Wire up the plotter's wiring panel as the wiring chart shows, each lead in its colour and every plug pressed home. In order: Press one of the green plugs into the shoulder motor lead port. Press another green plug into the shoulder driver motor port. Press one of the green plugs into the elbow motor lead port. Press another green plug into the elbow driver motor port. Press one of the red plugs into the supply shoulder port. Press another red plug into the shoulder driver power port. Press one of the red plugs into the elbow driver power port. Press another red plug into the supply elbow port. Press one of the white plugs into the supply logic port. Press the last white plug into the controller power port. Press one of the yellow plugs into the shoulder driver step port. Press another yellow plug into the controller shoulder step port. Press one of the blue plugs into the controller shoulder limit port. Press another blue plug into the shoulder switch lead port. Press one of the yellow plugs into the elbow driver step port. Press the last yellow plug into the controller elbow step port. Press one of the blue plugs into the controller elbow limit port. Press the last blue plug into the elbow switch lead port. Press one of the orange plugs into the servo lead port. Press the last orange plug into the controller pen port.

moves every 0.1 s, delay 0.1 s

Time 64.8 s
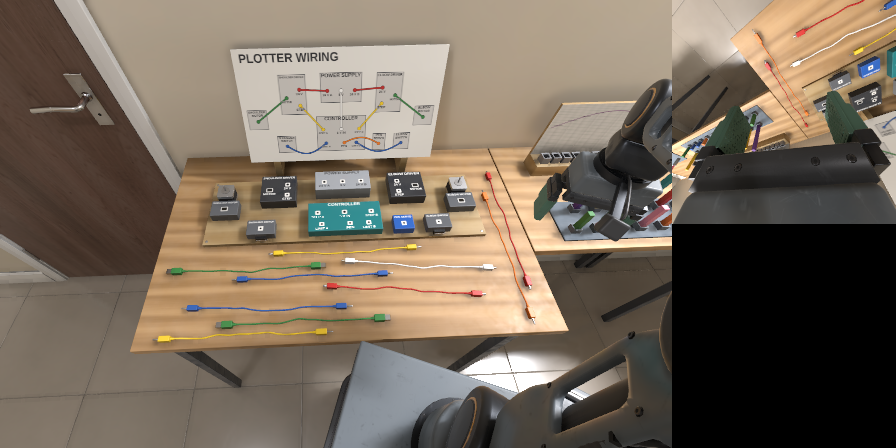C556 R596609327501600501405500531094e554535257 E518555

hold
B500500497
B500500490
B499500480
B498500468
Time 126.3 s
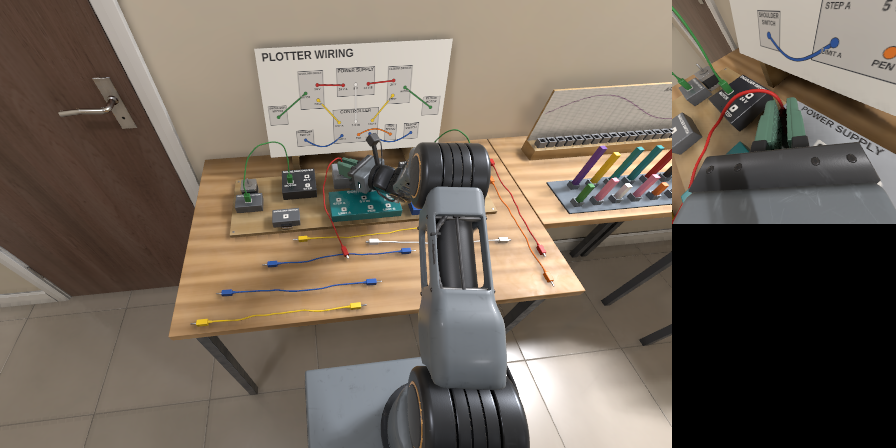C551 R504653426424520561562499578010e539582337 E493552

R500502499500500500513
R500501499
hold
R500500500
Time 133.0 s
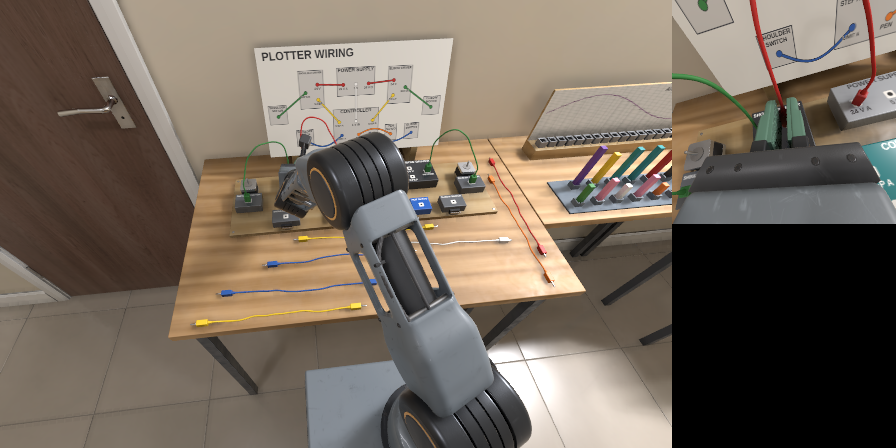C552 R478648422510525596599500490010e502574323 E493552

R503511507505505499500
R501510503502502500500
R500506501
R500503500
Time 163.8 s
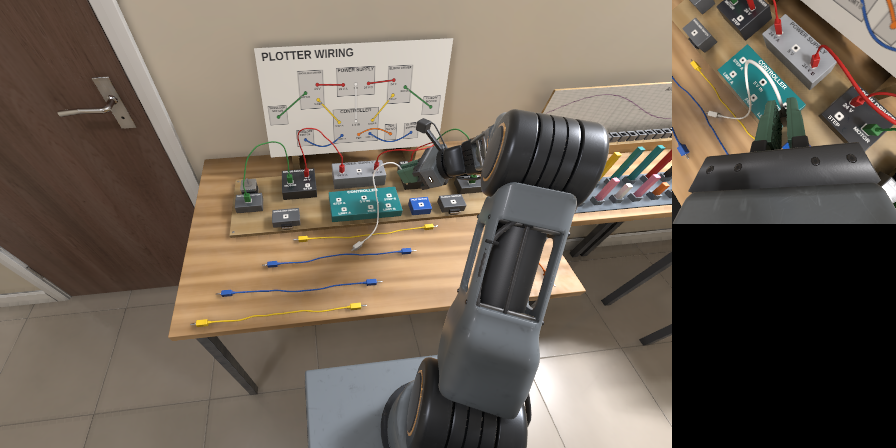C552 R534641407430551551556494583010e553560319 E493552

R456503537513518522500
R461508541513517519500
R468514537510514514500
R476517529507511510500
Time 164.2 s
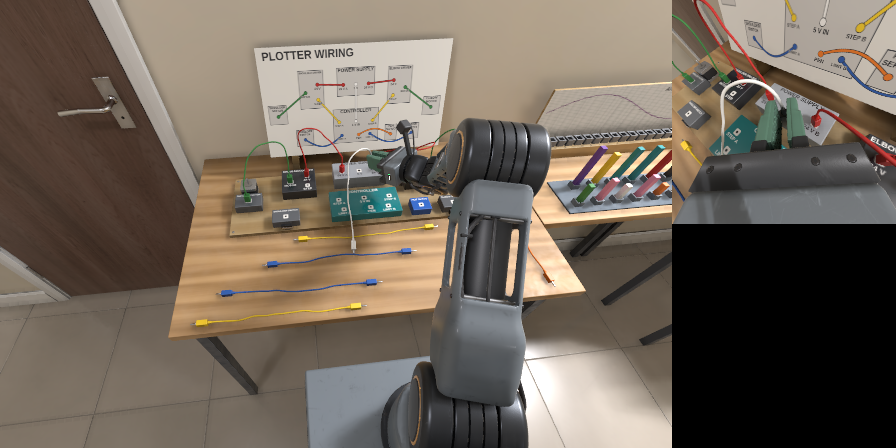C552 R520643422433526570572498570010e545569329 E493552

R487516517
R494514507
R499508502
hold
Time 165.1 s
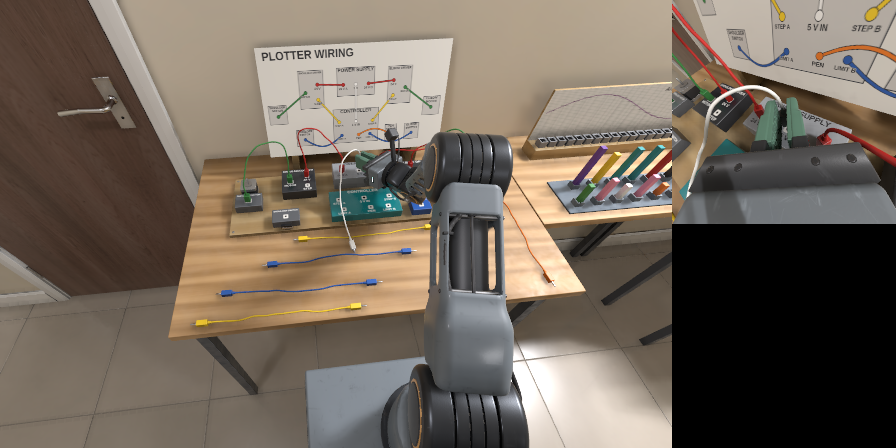C552 R516649427436521574575499566010e543576333 E493552

R500505500
R500505499
R500505499
R500506500
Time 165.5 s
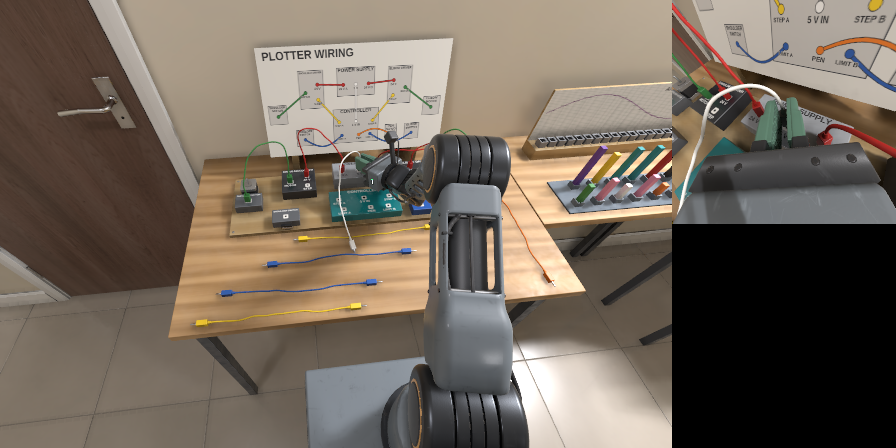C552 R516651426436520574575499566010e543577334 E493552

R500507500
R500508500
R499509501
R499510501498501499500
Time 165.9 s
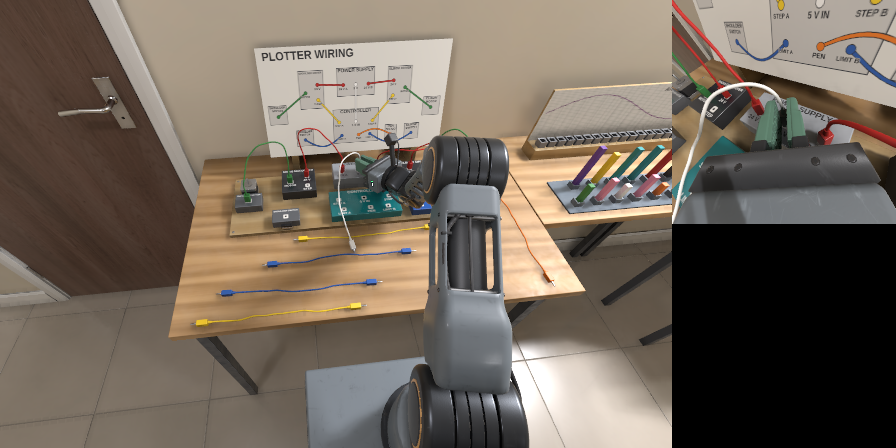C552 R516652427435519574575499566010e543578335 E493552

R499512501498501498500
R499513501498500498500
R499512501497500498500
R499513501
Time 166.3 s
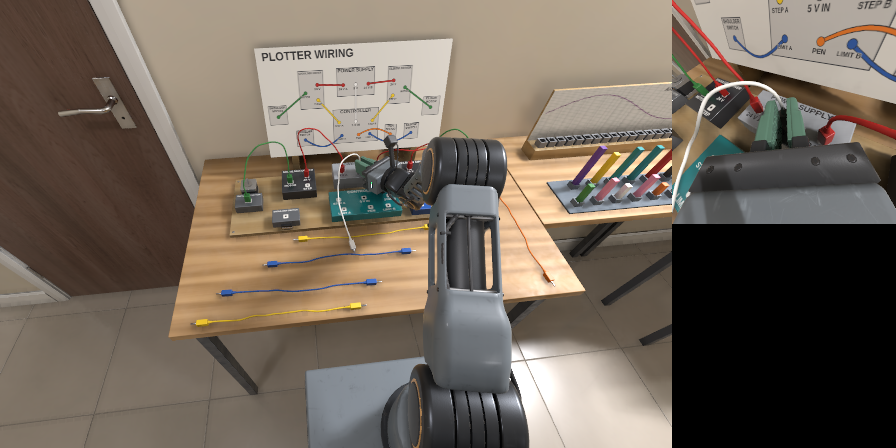C551 R516653427436520574575498566010e543579335 E493552

hold
hold
R500507501499500499500
R500501501500500500513
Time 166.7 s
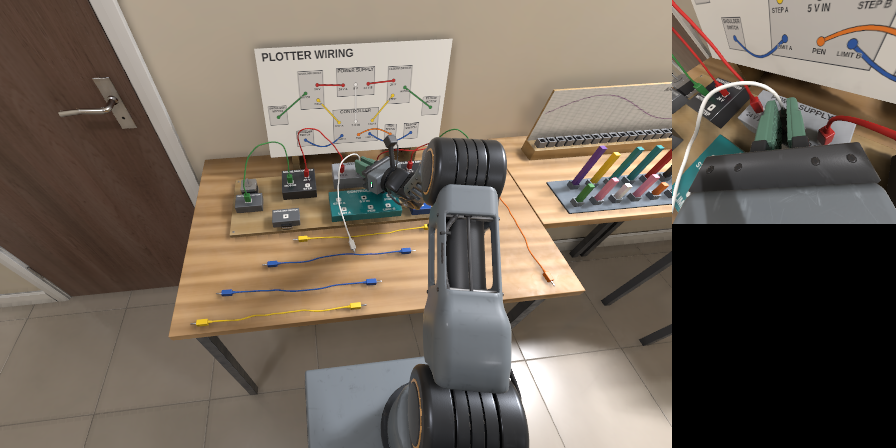C552 R516653427436520574575498566010e543579335 E493552

R500500501
hold
hold
hold
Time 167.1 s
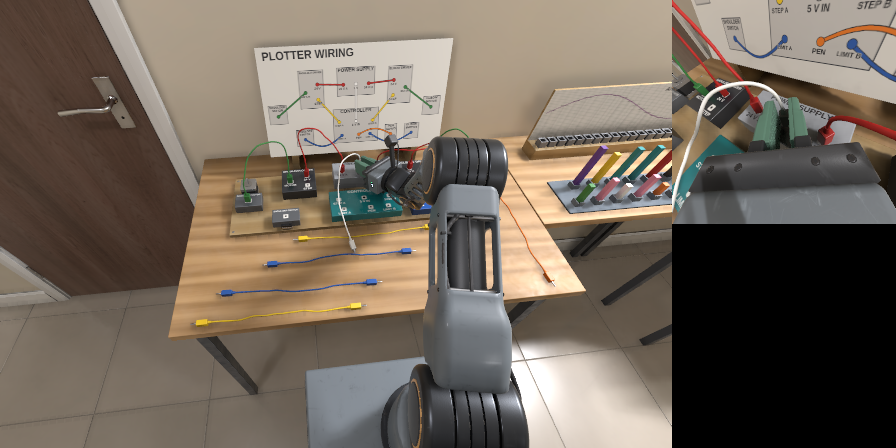C552 R516653427436520574575499566023e543579334 E493552

hold
R500499499
R504498495
R509496490
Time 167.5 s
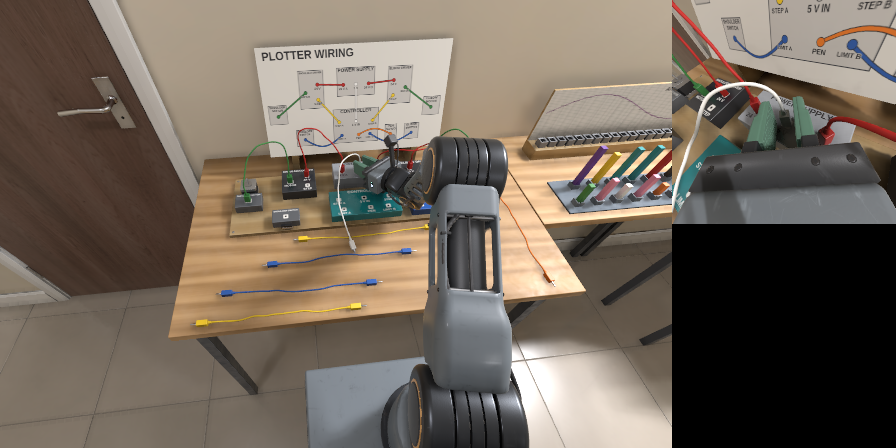C552 R518652425436520574575499566023e543578334 E493552

R516489482
R521481475499500500500
R517473470495497500500
R509471469488492501500
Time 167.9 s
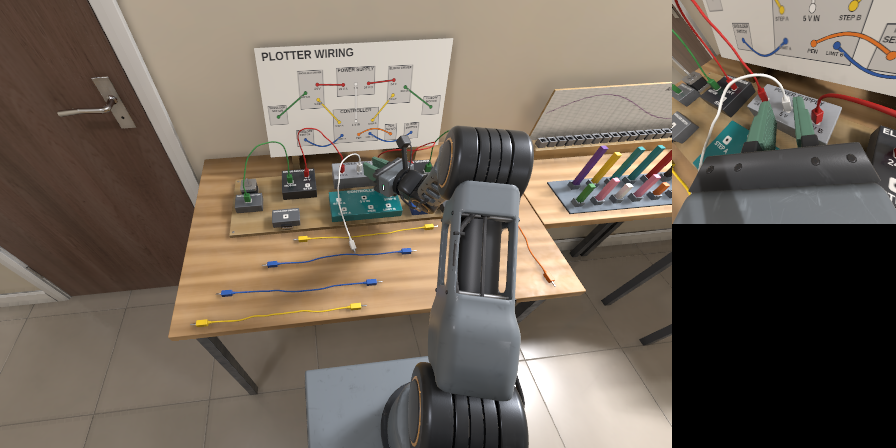C552 R524645416435522573575501566023e547568327 E493552

R499482469477487500500
R491495470468485498500
R488504470464487493500
R487507468464489488500
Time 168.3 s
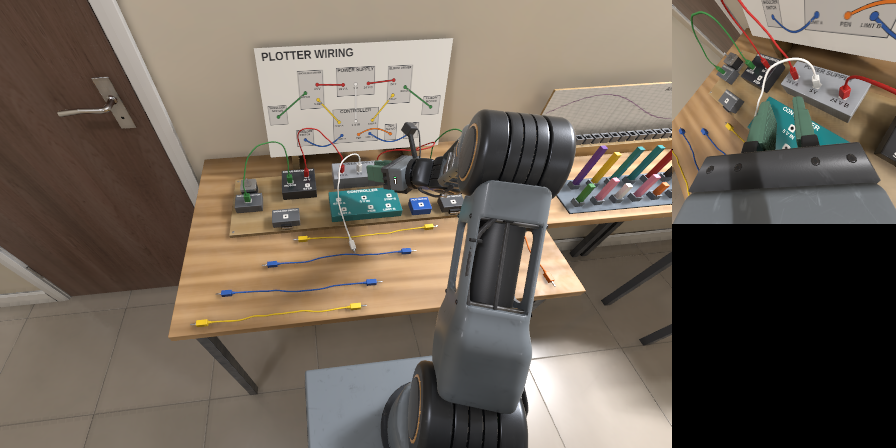C552 R522641403425549545562528573023e547559320 E493552

R486509464465493483500
R485511462467498477500
R484513461472503471500
R485515461479506467500
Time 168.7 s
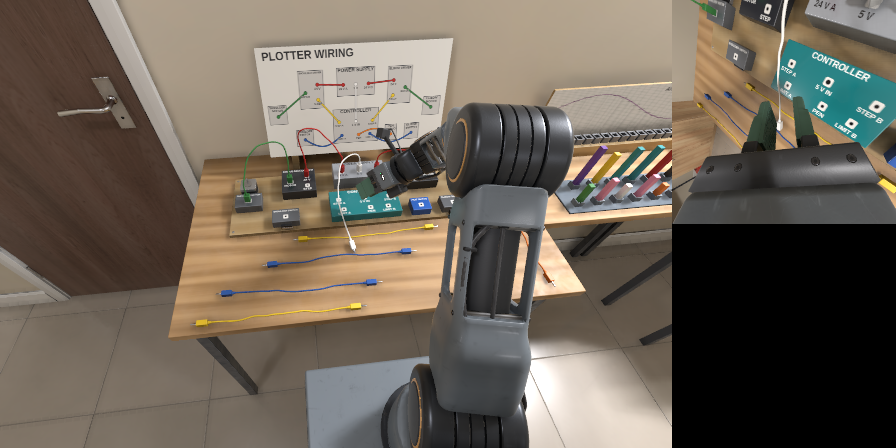C552 R515646387445583511571539558023e539553314 E493552

R486518464488510466500
R488521469497511467500
R490524476504510474500
R492525484507507483500
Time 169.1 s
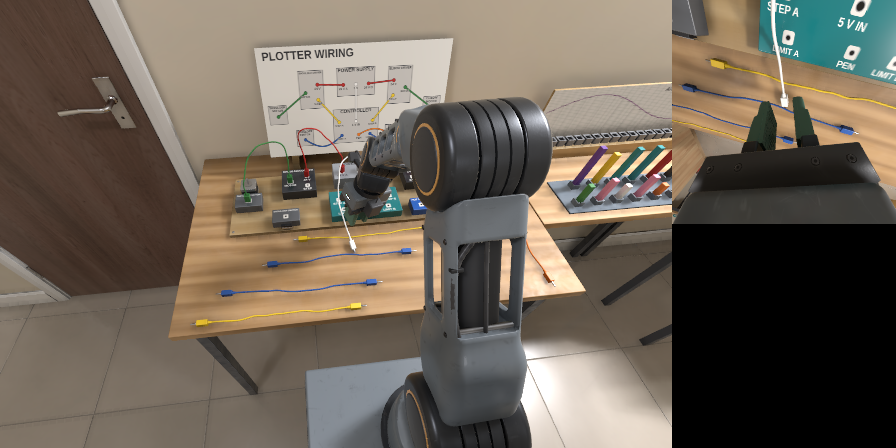C552 R510655374487599509590508543023e528549308 E493552

R495521491505503492500
R498514496
R500507499
hold
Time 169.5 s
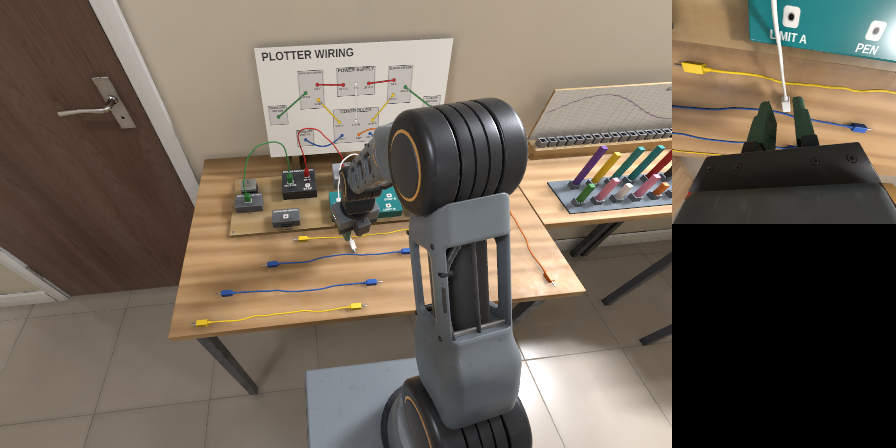C552 R509661372494599514591500541023e525550309 E493552

hold
R500500500
R500501500500501500497
R500506500
R500512500
R500516500
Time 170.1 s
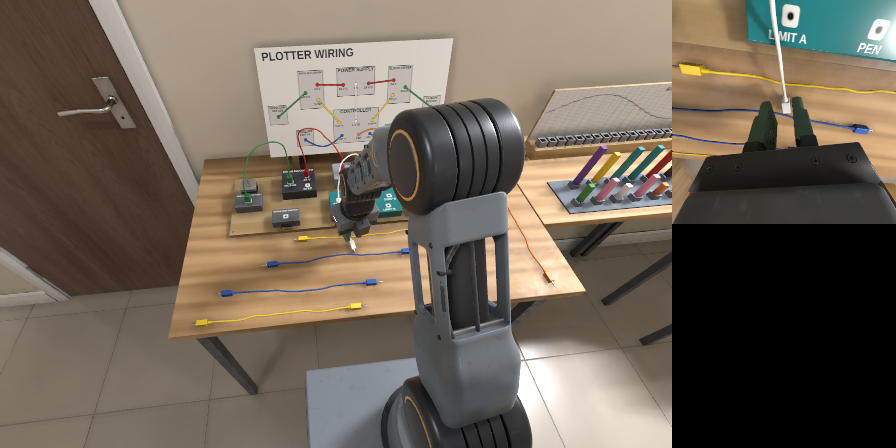C552 R509664372494599514591500540020e525551310 E493552

R500517500
R500513500
R500508500
R500504500
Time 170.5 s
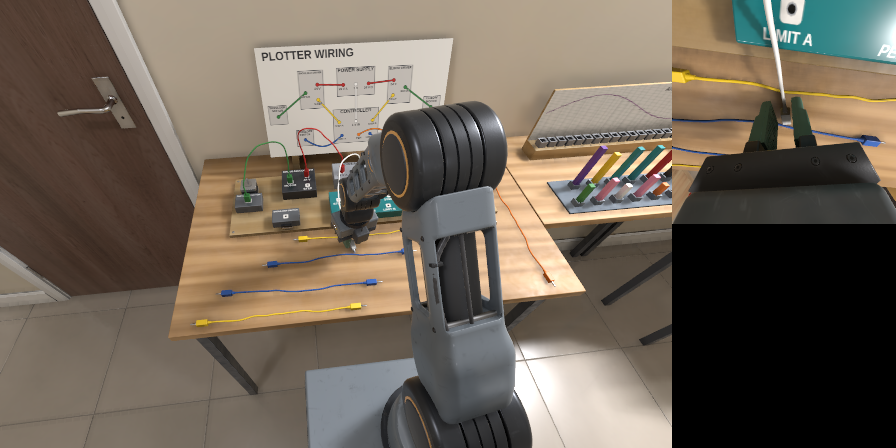C552 R509669372494599514591500540020e524554313 E493552

hold
hold
R500499500500500500479
hold
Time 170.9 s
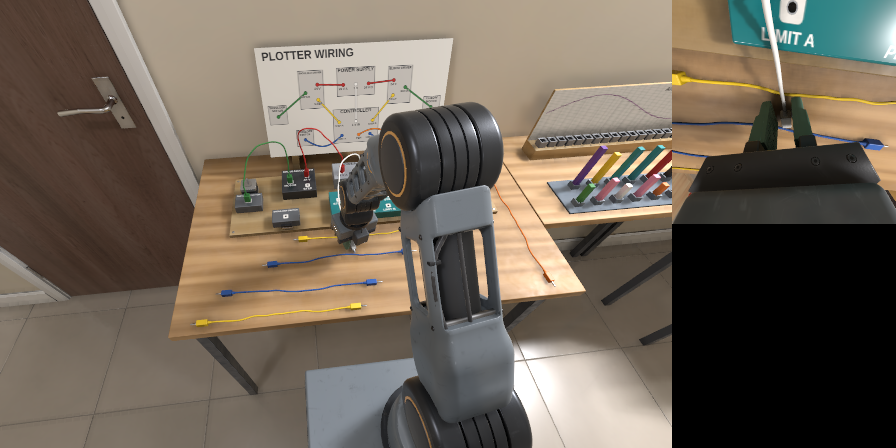C552 R508670372494599514591500540020e524554314 E493552

R500500500
hold
hold
hold
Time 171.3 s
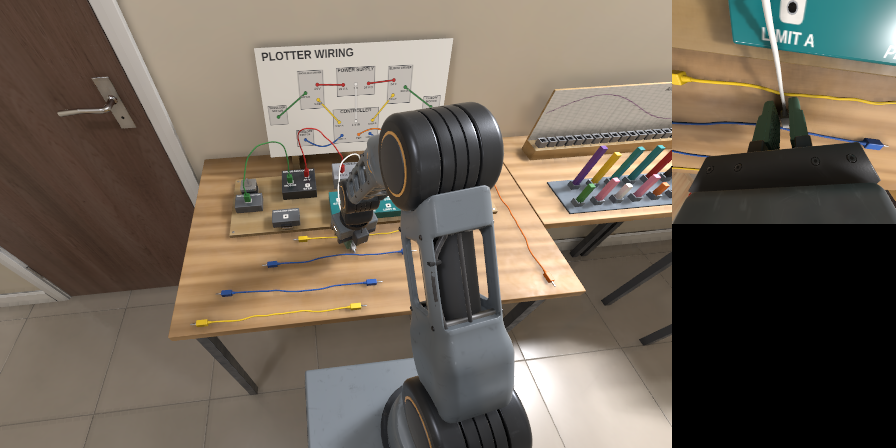C552 R508670372494599514591500540011e524554314 E493552

hold
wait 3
R500494501
R501487502499499500500
R503475504496499503500
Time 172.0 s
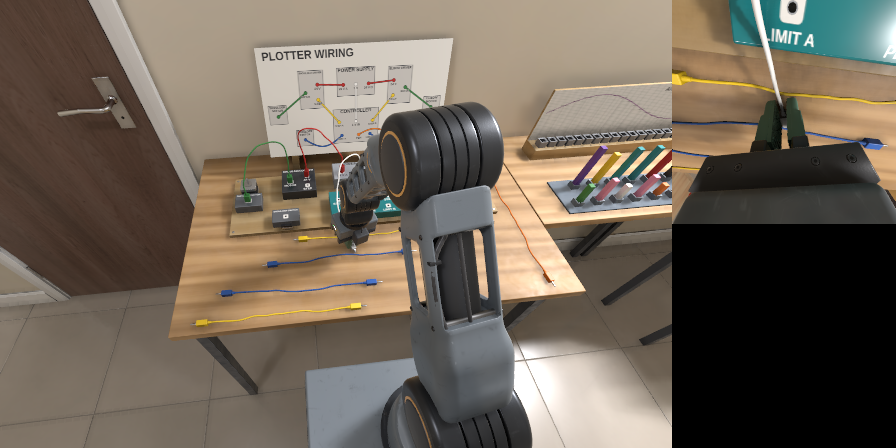C552 R508668372494599513591500541010e525553312 E493552

R506466507493498507500
R510466509490496513500
R512470510489495520500
R514480511492495526500
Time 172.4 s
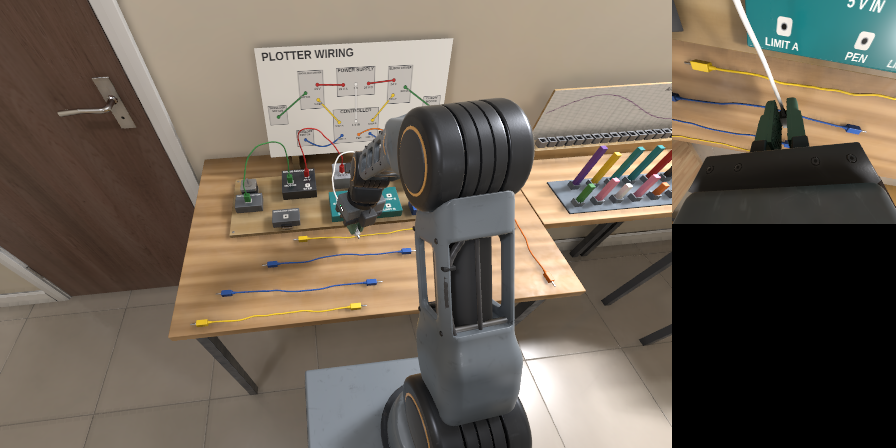C552 R513654375476597500587521544010e531551311 E493552

R515487512497496528500
R514493513504498528500
R511495514510500527500
R508496514515503524500
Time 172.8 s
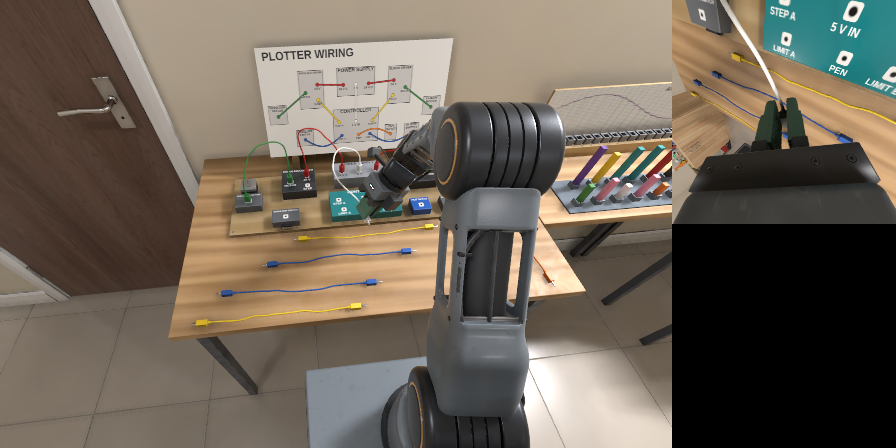C552 R518650380444583500573549548010e542554316 E493552

R506496515519505521500
R504496516521507517500
R503498517523509514500
R501498517524512510500
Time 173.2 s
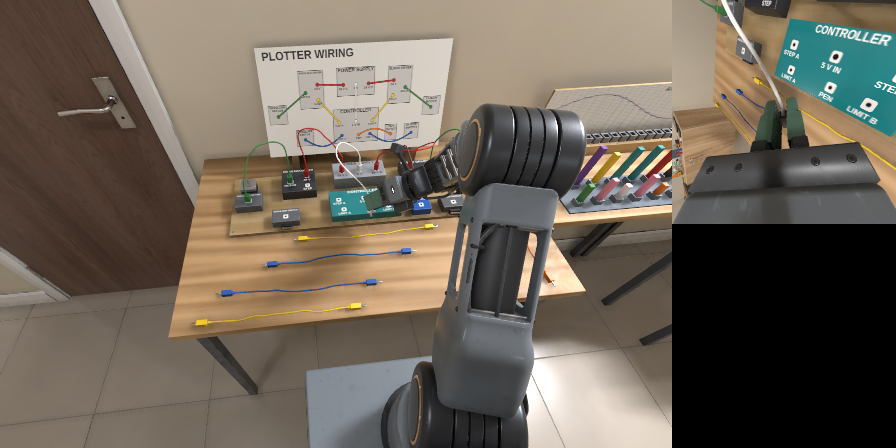C552 R520648387423557529561552559010e547556317 E493552

R500498517525514506500
R498499518524515502500
R497500519524516499500
R497500518523517496500
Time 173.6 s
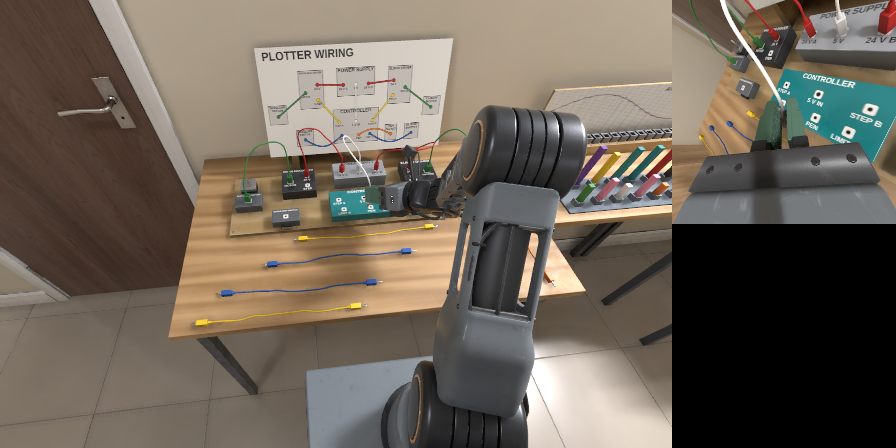C552 R520647394429540558570536561010e546558319 E493552

R497501516521519493500
R498502515518519491500
R499504513516518490500
R500507511512515491500
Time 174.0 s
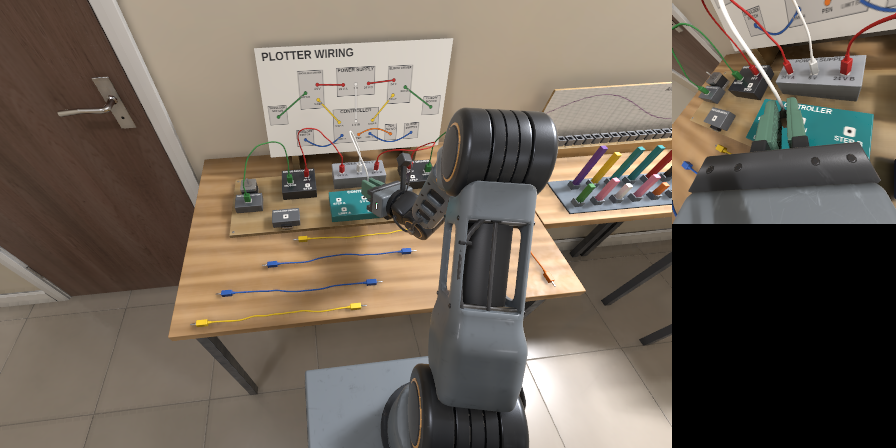C552 R519648401451525583587512548010e540560322 E493552

R499508509508511492500
R499509506504506496500
R498510503
hold
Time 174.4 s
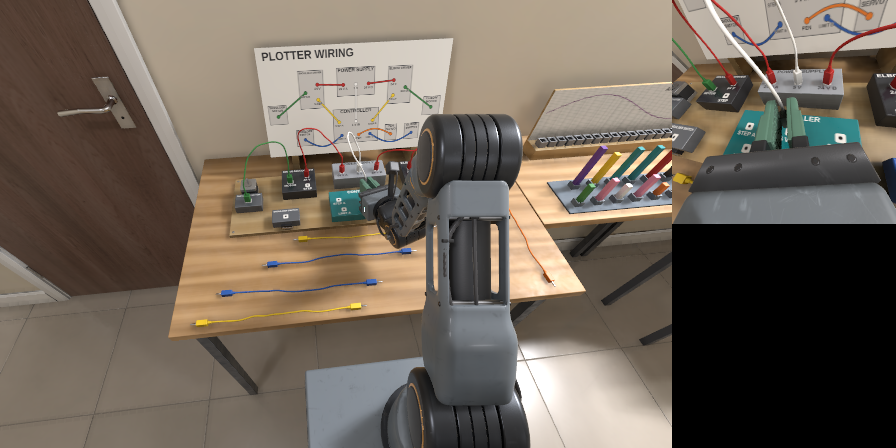C552 R519652404465520591593499536010e536564325 E493552

hold
R500500500
hold
hold
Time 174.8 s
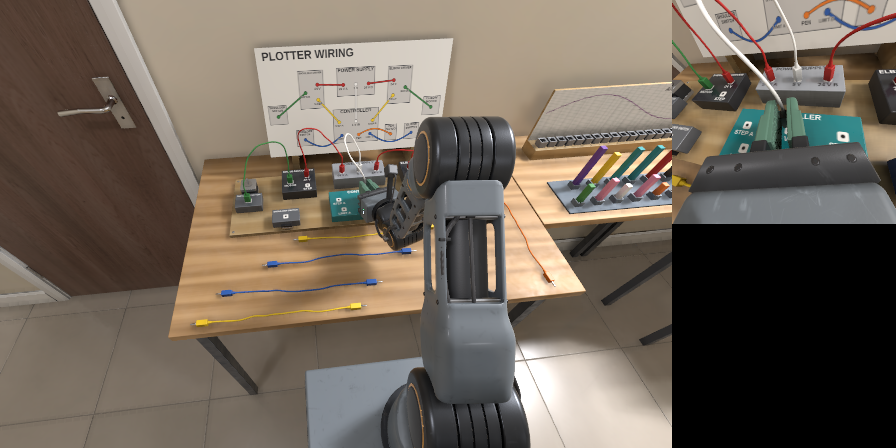C552 R519653404465520591593500536010e536565326 E493552

hold
R500501500
R499503500
R499505500
R500506500
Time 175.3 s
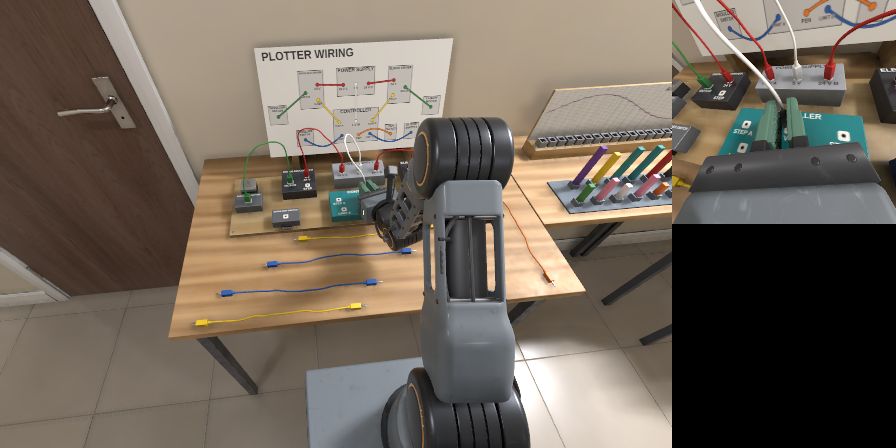C552 R519654404465520591593500536010e536566326 E493552

R500506500
R500506499
R499508500
R499508500499500499500
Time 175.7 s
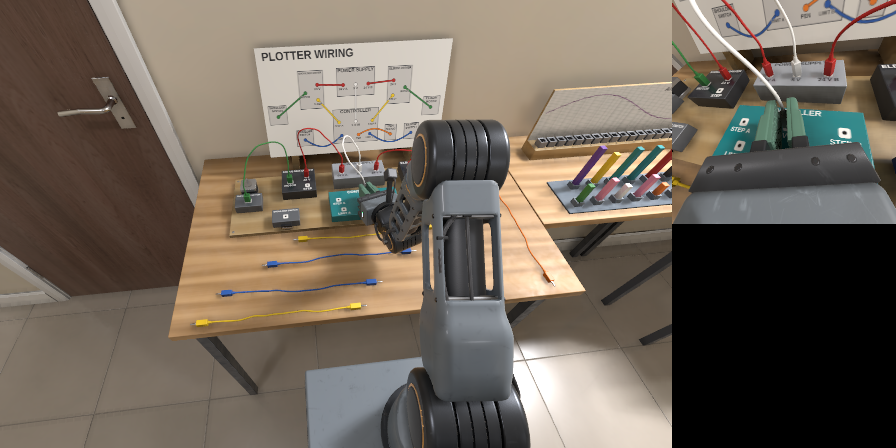C552 R519656404465519592593499536010e536567328 E493552

R499510501498500499500
R499511501497500499500
R499512501
R499511501497500499500
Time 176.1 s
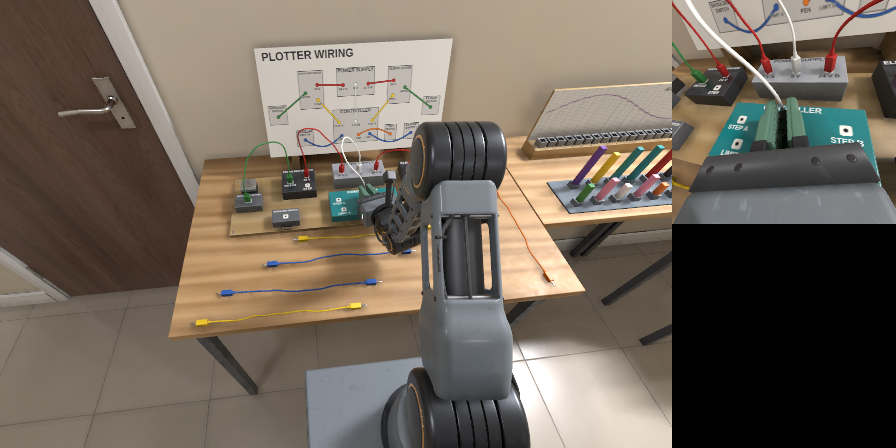C551 R519657405465519592593499536010e536568329 E493552

R499512501
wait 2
R499506501498500499500
R500501501499501500513
R500500501500501500500
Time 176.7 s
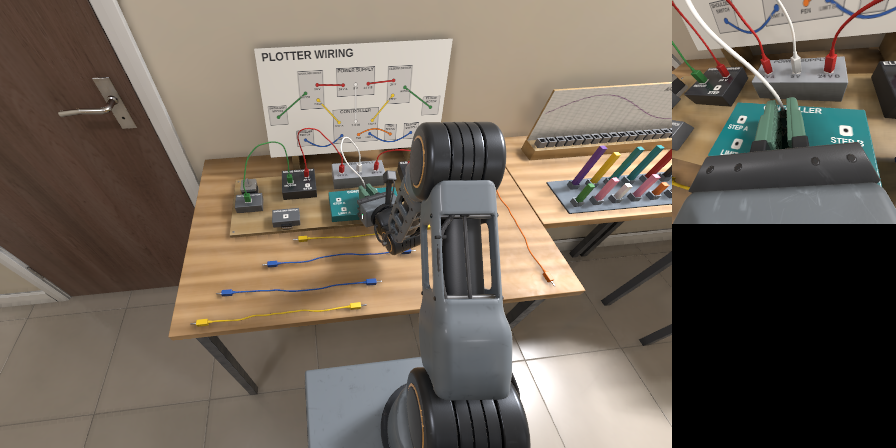C552 R519657404465519592593499536010e536568328 E493552

hold
hold
hold
hold
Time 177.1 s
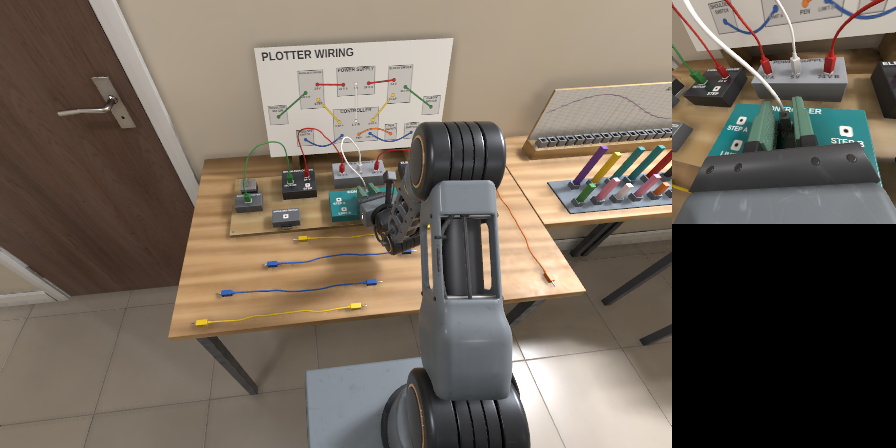C552 R519657404466519592594499535023e536568328 E493552

R500500499
R502498494
R505496487500498499500
R507493481500492496500
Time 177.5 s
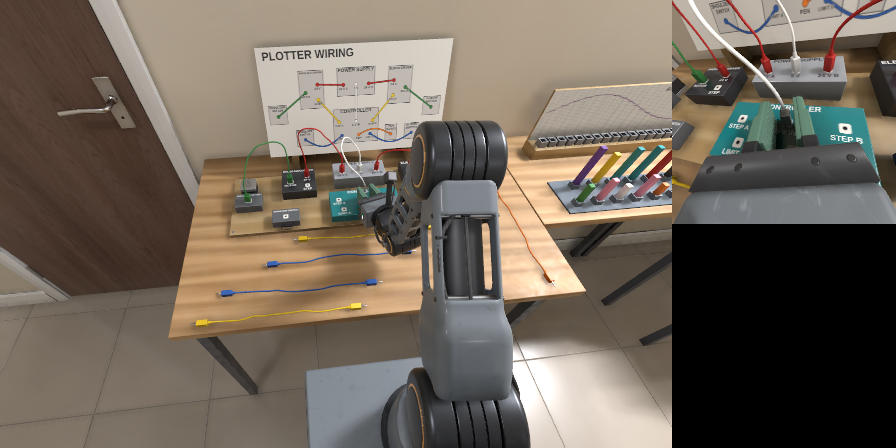C552 R520656402465520592593498536023e537566327 E493552

R506490478501484493500
R503488479503474488500
R501489482505467484500
R501490485507463482500
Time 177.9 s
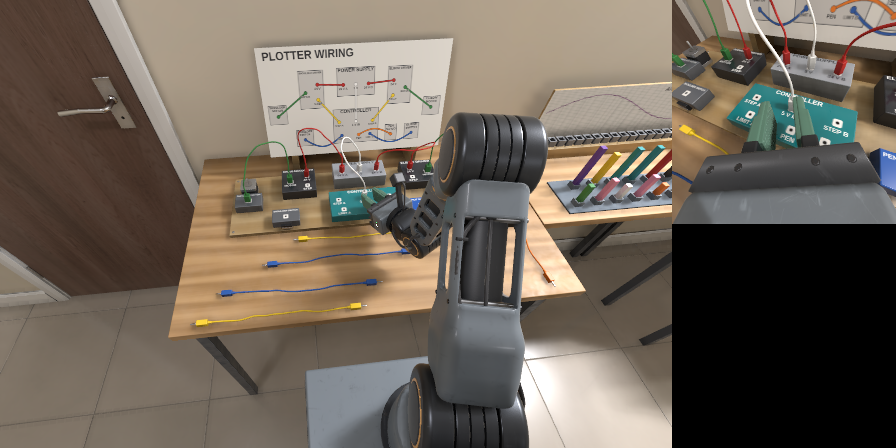C552 R521652393440525576575482564023e545561322 E493552

R500491487508462482500
R499491488510463482500
R498491488512463482500
R494493486513463483500
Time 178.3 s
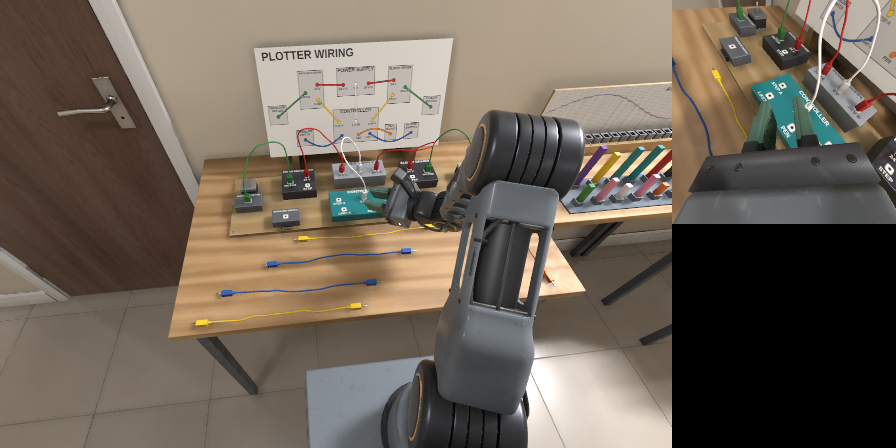C552 R521648387416536541524457587023e550560320 E493552

R490494483514463483500
R484496480515463484500
R480496478517464486500
R476498476518464487500
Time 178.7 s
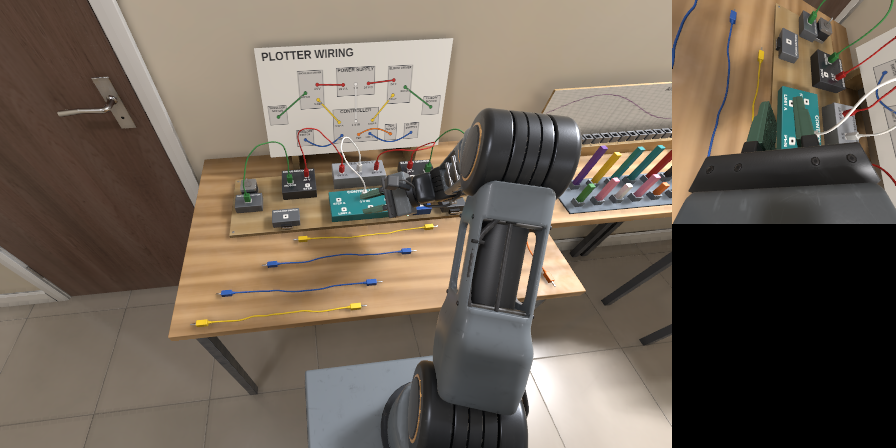C552 R515646379415552505467439572023e546558319 E493552

R473499474518464488500
R468500472518464489500
R464501470519465490500
R459502467520465491500
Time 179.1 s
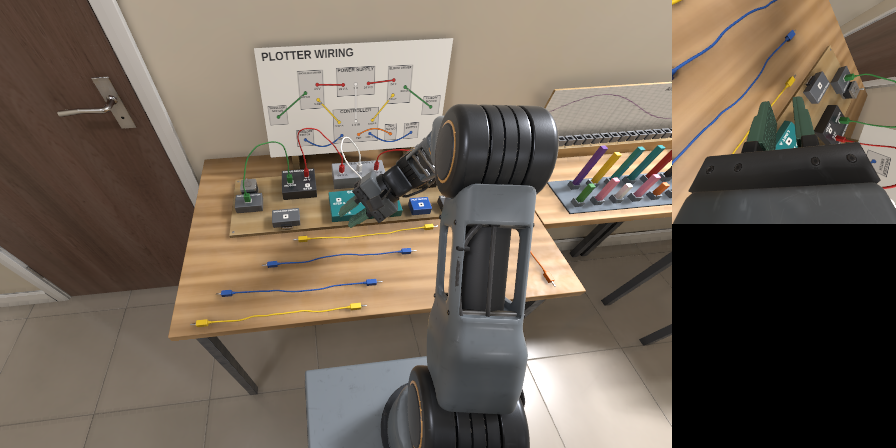C552 R501646368430568480429434526023e536554316 E493552

R455502465520465492500
R452504464520465493500
R448504462520466494500
R447505462519468496500
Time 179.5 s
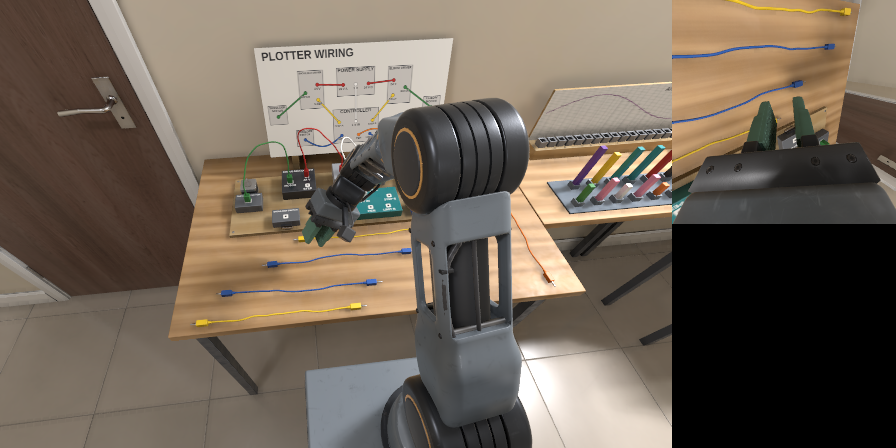C552 R477648350454584472425446461023e523549307 E493552

R447505463518469497500
R447506464518468497500
R446507464519467498500
R447509465520466499500
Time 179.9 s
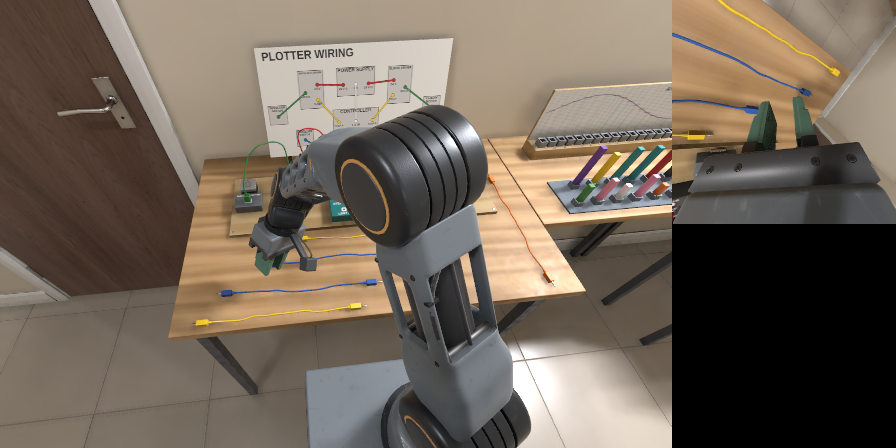C552 R457650337468592477448463423023e511548298 E493552

R449511466521465499500
R453513469520466499500
R458515474519467500500
R466517480515474501500
